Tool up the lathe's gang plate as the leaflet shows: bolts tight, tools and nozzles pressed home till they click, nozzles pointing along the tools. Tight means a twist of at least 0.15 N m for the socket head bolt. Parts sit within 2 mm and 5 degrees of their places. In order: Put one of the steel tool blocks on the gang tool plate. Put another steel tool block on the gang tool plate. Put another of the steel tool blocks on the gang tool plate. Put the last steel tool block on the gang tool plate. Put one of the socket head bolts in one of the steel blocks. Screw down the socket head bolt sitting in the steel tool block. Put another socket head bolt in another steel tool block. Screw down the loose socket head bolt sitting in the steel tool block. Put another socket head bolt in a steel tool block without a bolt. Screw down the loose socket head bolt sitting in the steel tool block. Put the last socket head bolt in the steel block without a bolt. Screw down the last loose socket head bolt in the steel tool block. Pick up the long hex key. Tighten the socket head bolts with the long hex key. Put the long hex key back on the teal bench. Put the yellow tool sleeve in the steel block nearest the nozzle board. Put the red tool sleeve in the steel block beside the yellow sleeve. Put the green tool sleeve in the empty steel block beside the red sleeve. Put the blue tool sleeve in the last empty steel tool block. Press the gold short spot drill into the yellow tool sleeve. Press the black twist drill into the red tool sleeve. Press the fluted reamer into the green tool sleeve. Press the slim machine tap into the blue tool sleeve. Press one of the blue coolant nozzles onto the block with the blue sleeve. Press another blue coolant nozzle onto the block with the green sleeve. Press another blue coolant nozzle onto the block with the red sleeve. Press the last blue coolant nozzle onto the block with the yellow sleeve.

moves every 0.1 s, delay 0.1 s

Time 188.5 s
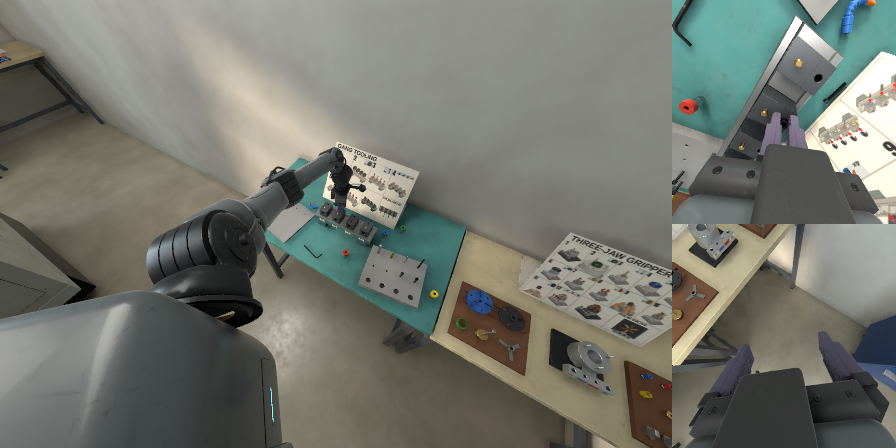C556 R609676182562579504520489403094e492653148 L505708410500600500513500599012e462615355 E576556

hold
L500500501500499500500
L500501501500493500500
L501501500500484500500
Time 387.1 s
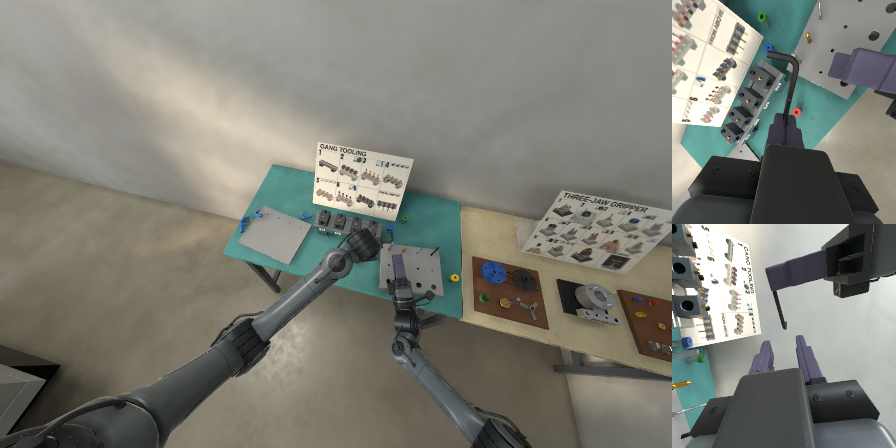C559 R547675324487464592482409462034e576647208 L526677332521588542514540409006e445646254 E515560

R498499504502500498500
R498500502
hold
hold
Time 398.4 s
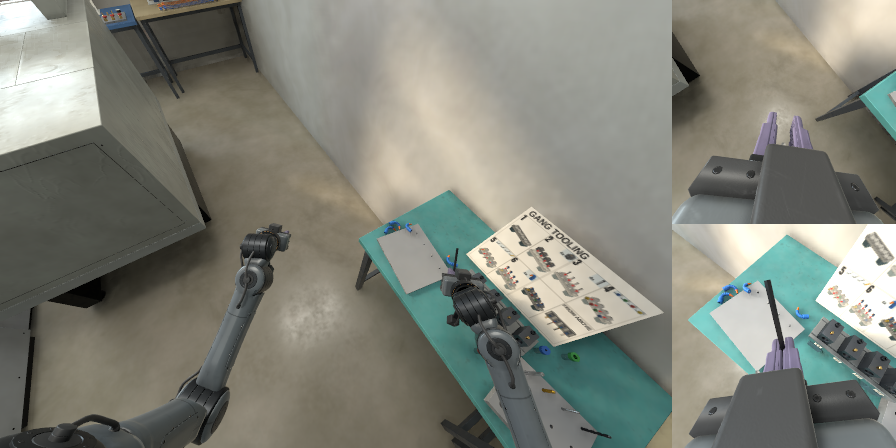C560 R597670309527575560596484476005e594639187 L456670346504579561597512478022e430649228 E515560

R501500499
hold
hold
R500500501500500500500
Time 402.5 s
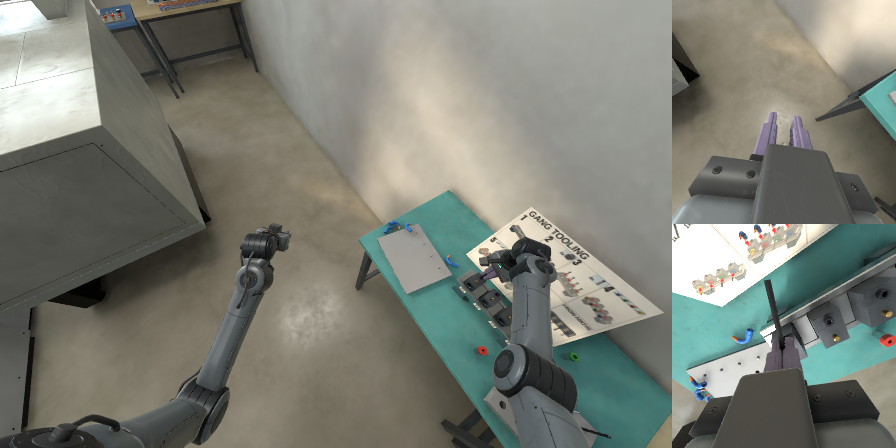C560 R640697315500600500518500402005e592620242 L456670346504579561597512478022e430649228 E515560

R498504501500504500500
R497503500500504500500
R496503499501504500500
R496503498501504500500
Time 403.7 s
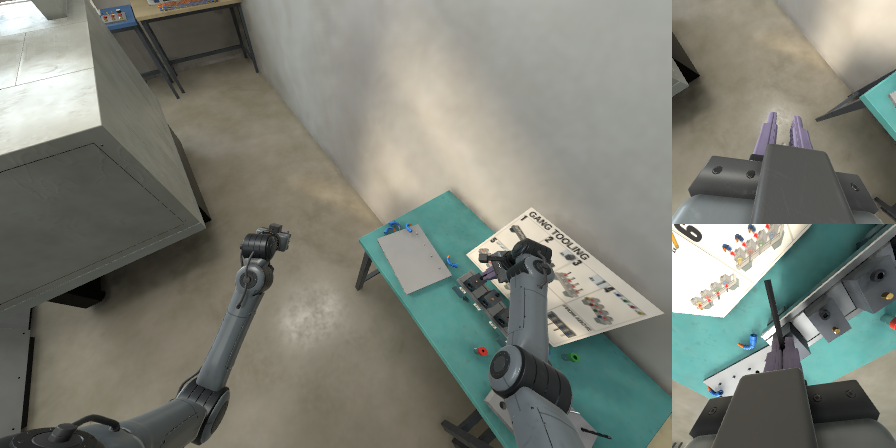C559 R641697315500600501500501400005e590622242 L456670346504579561597512478022e430649228 E515560

R501504498499504500500
R501503499500504500500
R501503499500504499500
R500503500500505499500
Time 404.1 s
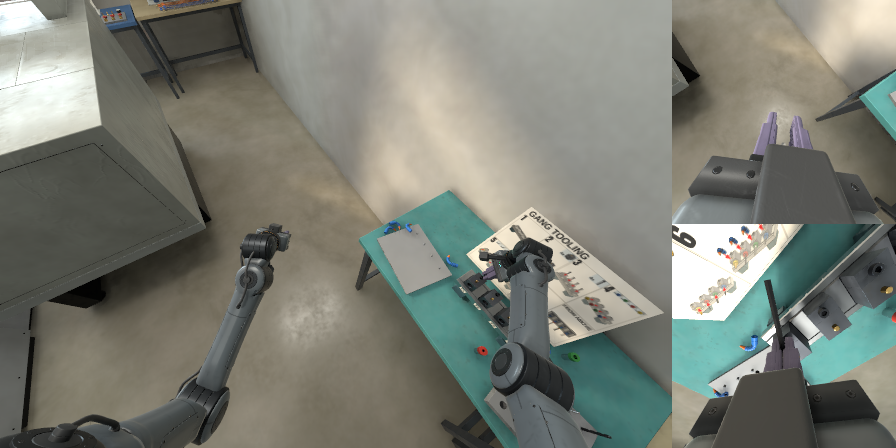C559 R641697315499600500494500400005e591620243 L456670346504579561597512478022e430649228 E515560

R499503500500505499500
R499503500500504500500
hold
R499503501
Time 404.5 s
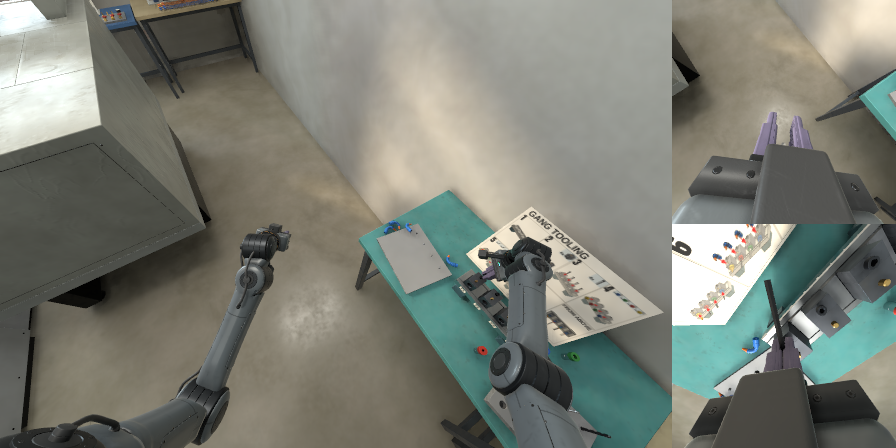C560 R641697315499600500488500401005e590620243 L456670346504579561597512478022e430649228 E515560

hold
hold
R499503499501506499500
R498503498501511499500
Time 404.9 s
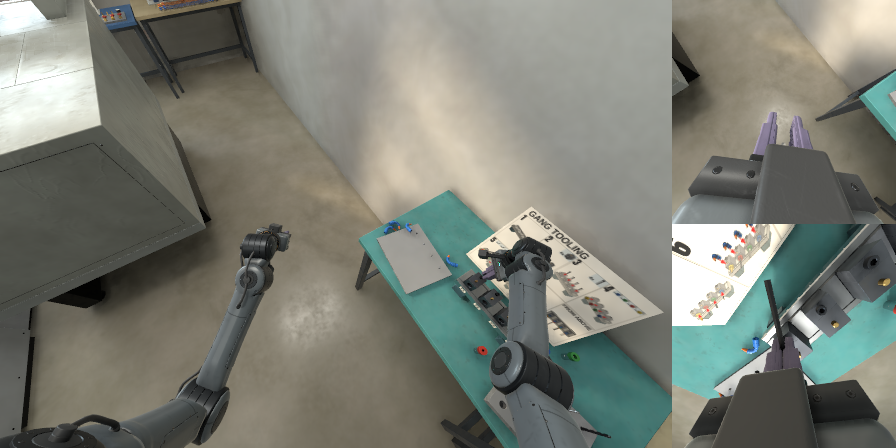C560 R641697315500600499487499401005e590620244 L456670346504579561597512478022e430649228 E515560

R498503498500513500500
R498503498500513501500
R498503498500513501500
R498503498500513500500
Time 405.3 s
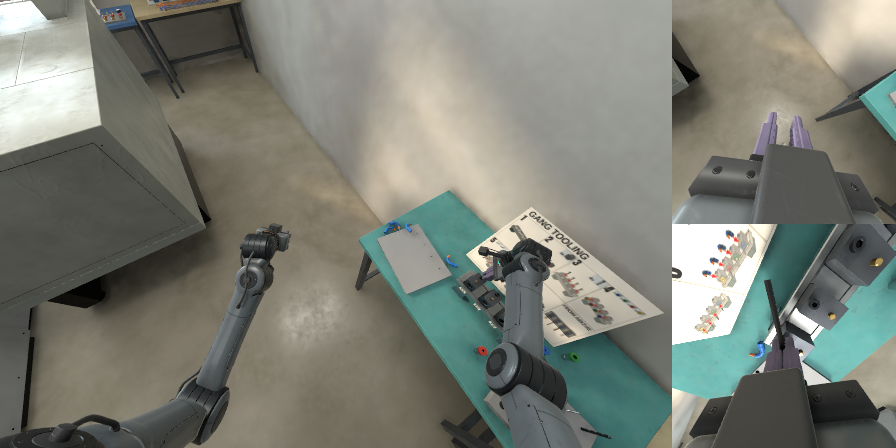C559 R641697315500600500470500405005e589621243 L456670346504579561597512478022e430649228 E515560

R498503498499513500500
R498503498499513500500
R498503498500513500500
R498503498500513500500
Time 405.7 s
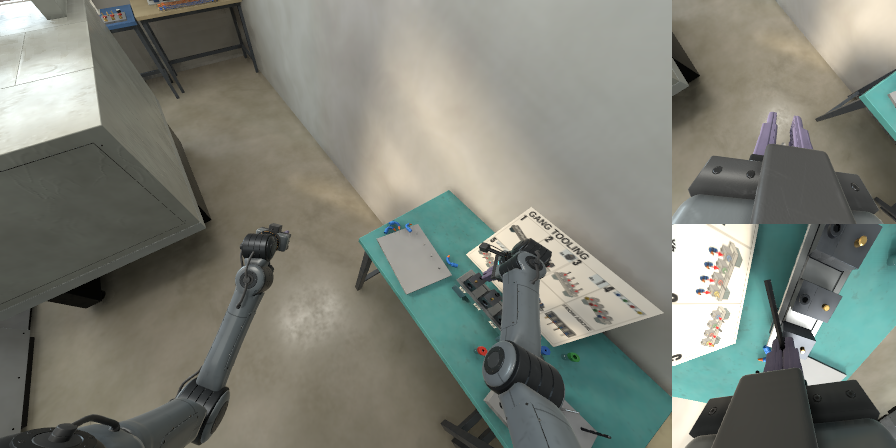C559 R640698314500600500450500414005e588621244 L456670346504579561597512478022e430649228 E515560

R498503498500514501500
R498503498500514501500
R498502498499513500500
R498501498499512500500
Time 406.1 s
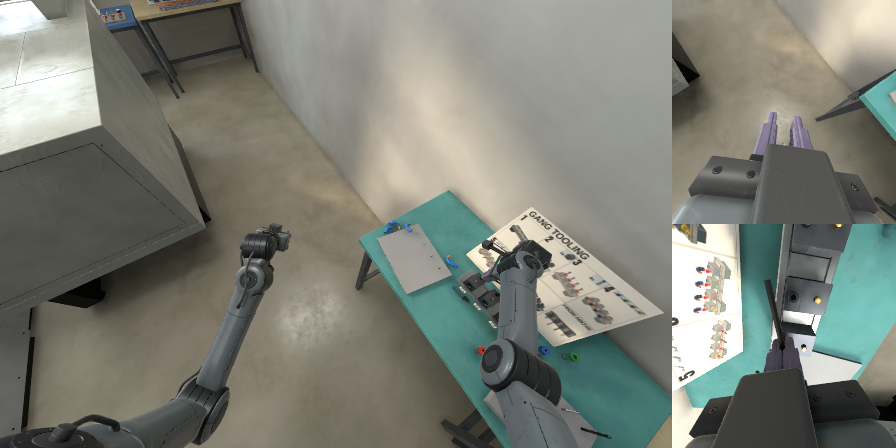C559 R640698314500600501433501426005e587621244 L456670346504579561597512478022e430649228 E515560

R498501498500513501500
R498501498500514501500
R498501498500514500500
R498501498500514500500
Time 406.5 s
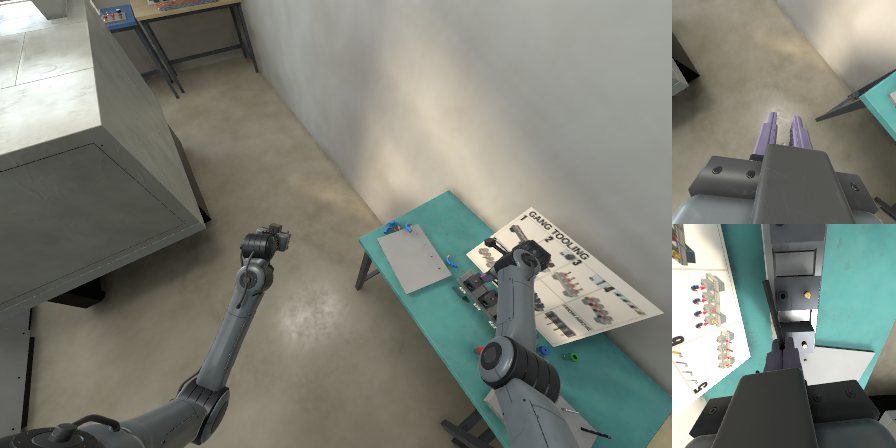C559 R640698314500600500421501439005e586620246 L456670346504579561597512478022e430649228 E515560

R498501498500511501500
R498501498500508501500
R498501498500507500500
R498501498500507500500
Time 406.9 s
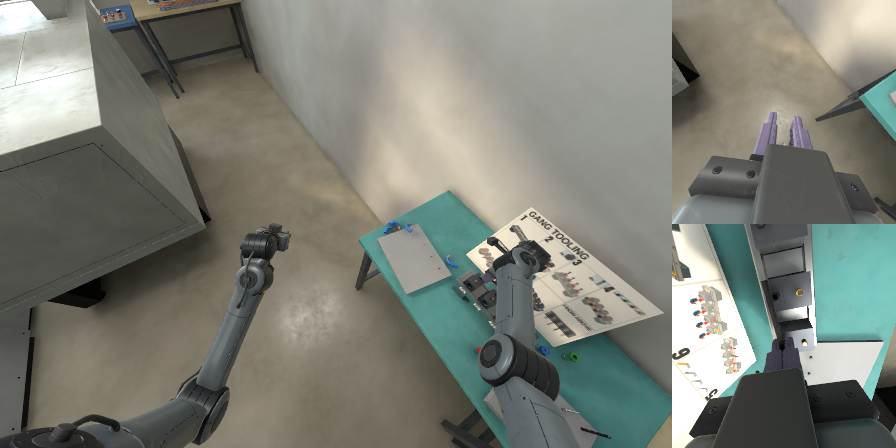C559 R640698314500600500414500449006e586620247 L456670346504579561597512478022e430649228 E515560

R498501498500506501500
R498501498500506501500
R498501498500507500500e499502498
R498501498500507500500
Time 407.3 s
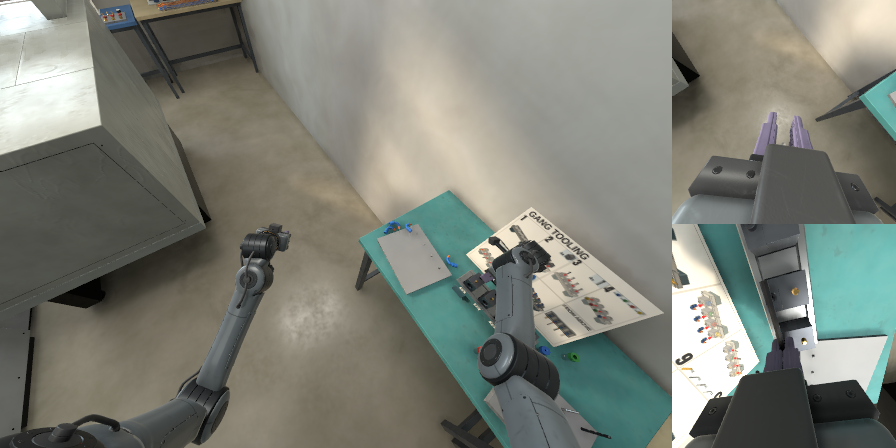C559 R640698314500600500411500455006e586619247 L456670346504579561597512478022e430649228 E515560

R498501498500507500500
R498501498500507500500
R498501498500507500500
R499501499500499500500
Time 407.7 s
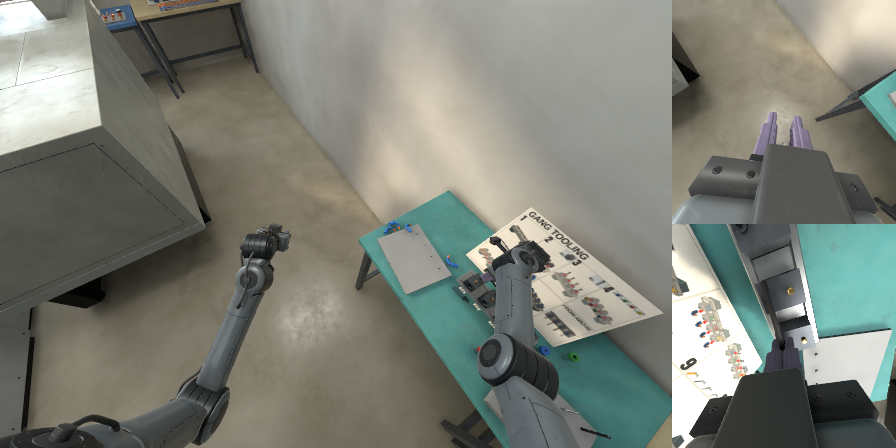C559 R640698314500600500408500461006e586620247 L456671346504579561597512478022e430649228 E515560

hold
R499500499500500500500
hold
hold
R499501499499506501500
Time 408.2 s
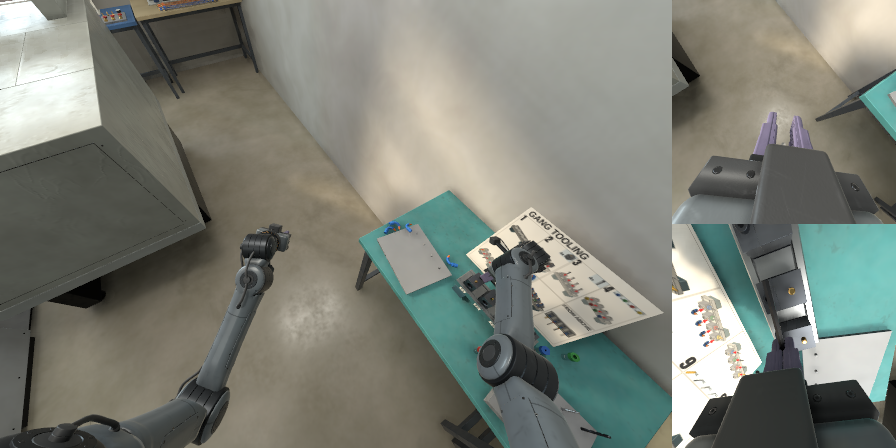C559 R640698314501600501409501459005e586620247 L456671346504579561597512478022e430649228 E515560

R499502499499510501500
R499502499500508501500
R499502499500505500500
hold
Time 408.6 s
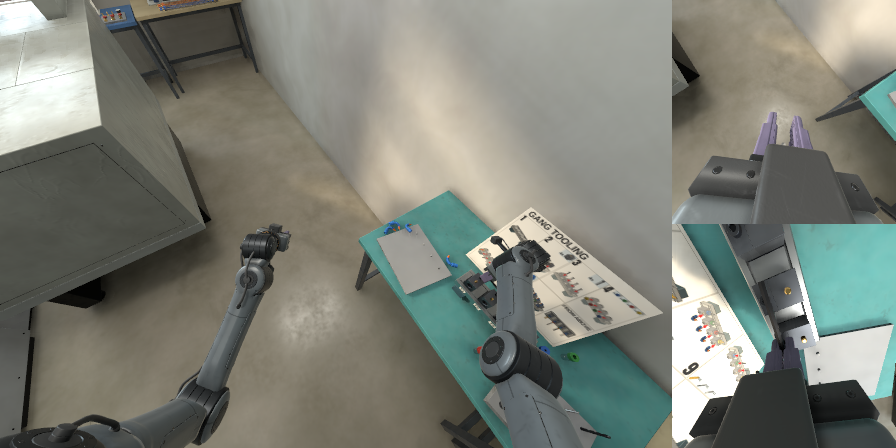C559 R640698314499600500406499465006e586618248 L456671346504579561597512478022e430649228 E515560

hold
R499501499501497500500
R500501499501491500500
R500500500500490500500
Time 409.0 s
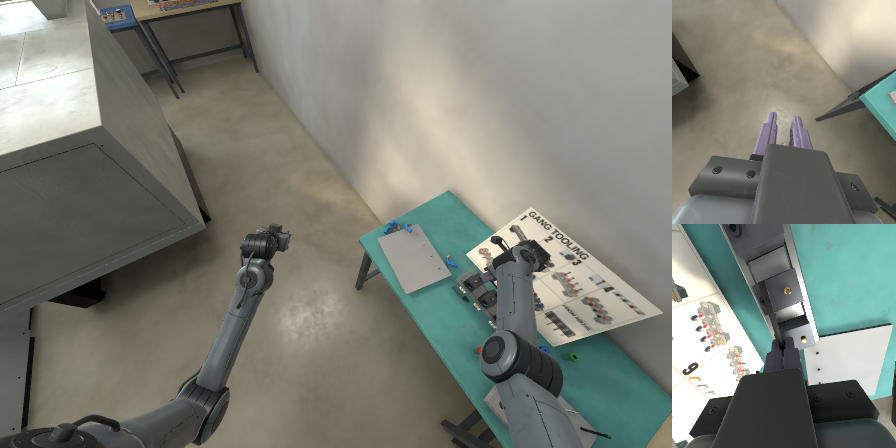C559 R640698314499600500407499463006e586618248 L456671346504579561597512478022e430649228 E515560

R500499500500490500500
R500496500500493500500
R500493498500498500500
R504487494500502500500
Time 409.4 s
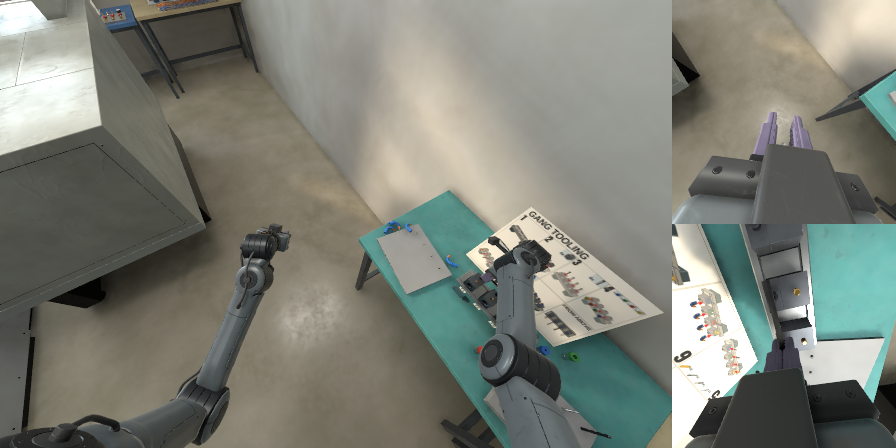C560 R640698314500600500413500451005e586620247 L456671346504579561597512478022e430649228 E515560

R508483487500504500500
R515483474500508500500
R520488464499511500500
R516496471499509500500
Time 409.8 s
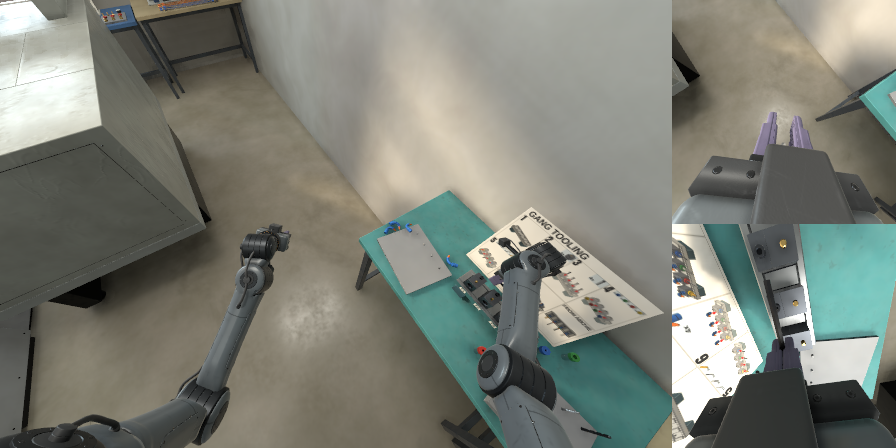C559 R643691307500600500410500457005e586625241 L456671346504579561597512478022e430649228 E515560

R509502484500505500500
R504504493500503500500
R502503496
hold
